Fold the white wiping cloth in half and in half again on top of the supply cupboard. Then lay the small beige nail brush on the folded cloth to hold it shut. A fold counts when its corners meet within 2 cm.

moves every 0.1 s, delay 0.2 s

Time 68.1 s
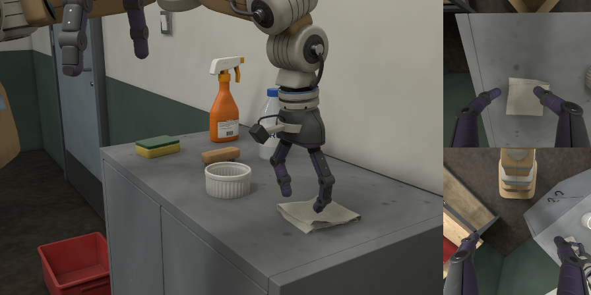C516 R472509370500600500523500597126t500426646i500574647e414438337 L531571427508599506445500584056t500536646i500464646e481486451

L494493510
L490487520499500500500
L486482531498500500500e494484539
L482480539498500500500
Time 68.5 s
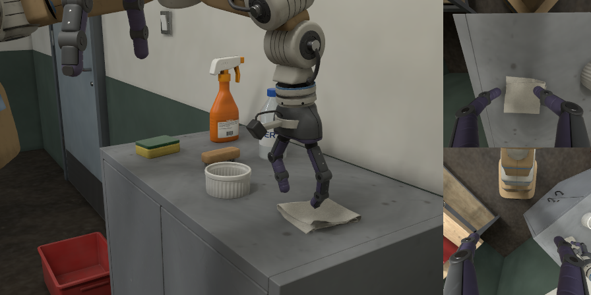C516 R473509370500600500523500597126t500426646i500574647e414438337 L529569431509599505445500584056t500536646i500464646e481483457

L479482546498499500500
L478486550498499501500
L478491551498499501500
L478494551498499501500
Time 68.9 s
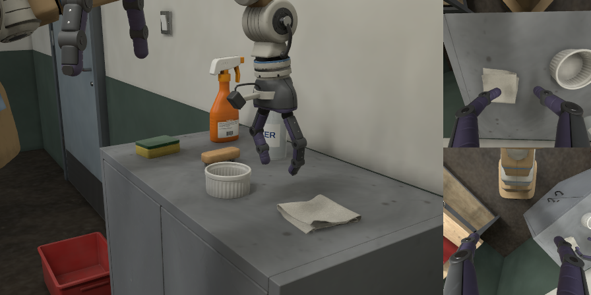C516 R472509370500600500523500597126t500426646i500574647e414438336 L520561453509600501444504583056t500536646i500464646e474478481

L477495552498500501500
L477496552498500501500e471504539
L477497552498499501500
L478498550498499501500
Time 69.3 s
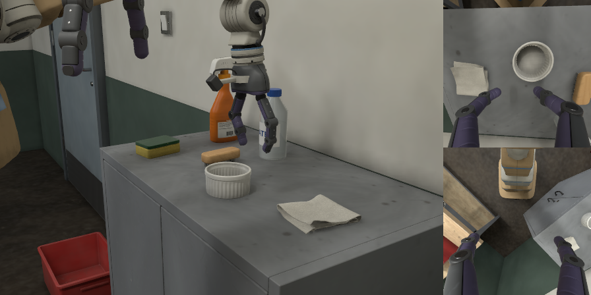C516 R472509370500600500523500597126t500426646i500574647e414438336 L512560474509600498444507583056t500536646i500464646e461479501

L480501546
L482503541499499500500
L483504537499499501500
L485505532
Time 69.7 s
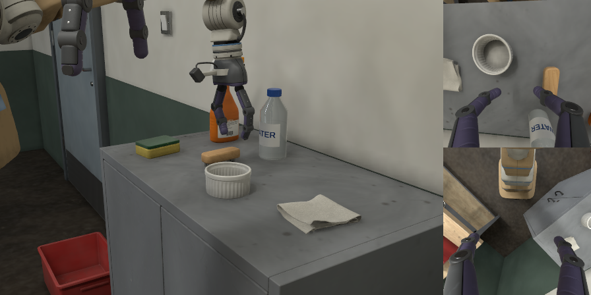C516 R472509370500600500523500597126t500426646i500574647e414439336 L504561494509599494443510582056t500536646i500464646e448485514

L488504525500500500500
L490502519
L494500511500500500500
hold
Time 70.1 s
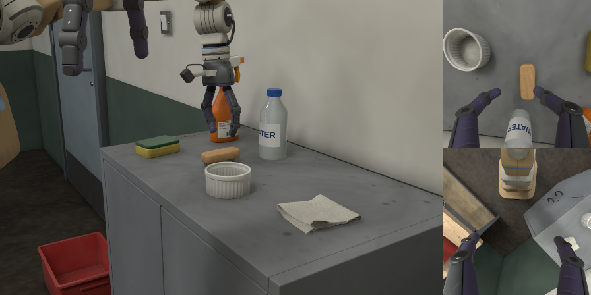C516 R472509370500600500523500597126t500426646i500574647e414439336 L499563506508599493443510581056t500536646i500464646e442489518

hold
hold
hold
hold
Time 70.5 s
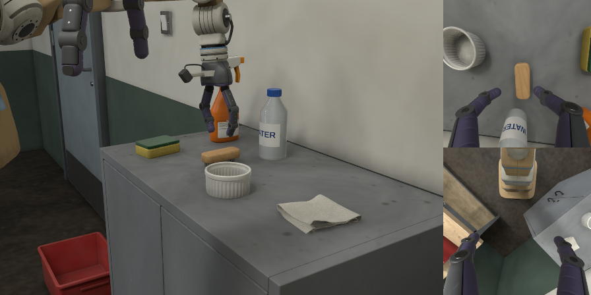C516 R473509370500600500523500597126t500426646i500574647e414439336 L498564507508599493443510581056t500536646i500464646e441489518

L499498500
hold
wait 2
L499509502502500502500
L499520505503500503500
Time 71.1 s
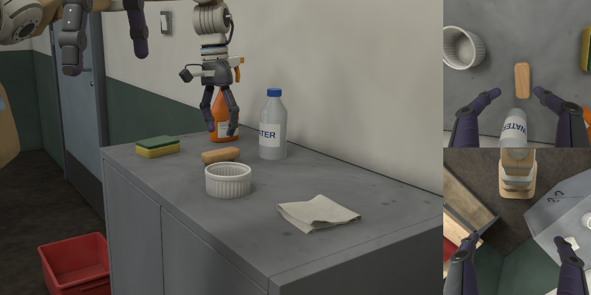C516 R473509370500600500523500597126t500426646i500574647e414439336 L499564507508599493443510581056t500536646i500464646e441489518

L499524504502500502500
L499524502502500501500
L499520501
L498514500e503510500
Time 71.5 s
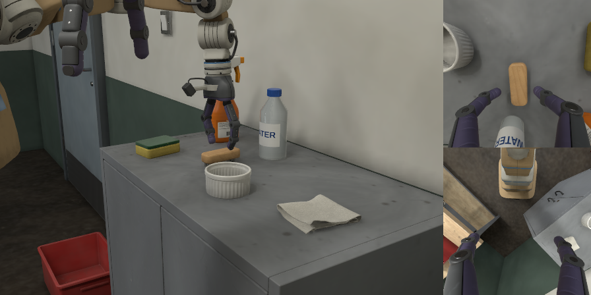C516 R473509370500600500523500597126t500426646i500574647e414439336 L499575509503600497443504582056t500536646i500464646e445490516

L498506499
L498501499
hold
hold
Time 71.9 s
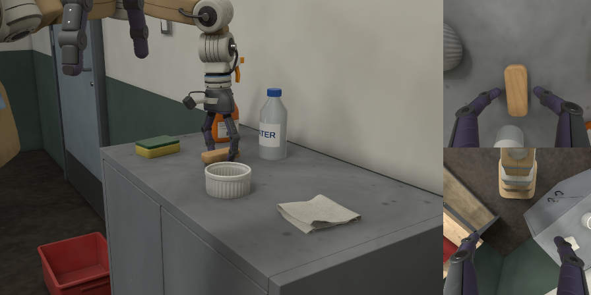C516 R472509370500600500523500597126t500426646i500574647e414438336 L499579510504600497442505582056t500536646i500464646e446492517

Lt500495500i500505500
hold
Lt500495500i500505500
Lt500495500i500505500
Li500505500
